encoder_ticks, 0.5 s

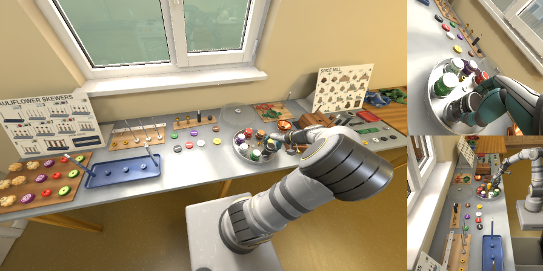R joints 90 17 34 113 36 50 -100, 342 -265 84, 0 0 -100, 94 35 0, 37, tips 13 13 105, 18 62 105, 4 62 105. Torso joints 447. Base. Camera 15 142 636, 64 -13 -75, -20 -98 0
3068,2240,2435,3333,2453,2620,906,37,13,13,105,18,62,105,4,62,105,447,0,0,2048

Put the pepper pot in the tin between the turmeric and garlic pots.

3059,2287,2429,3348,2453,2567,876,22,14,34,100,17,48,102,4,55,103,447,0,0,2048
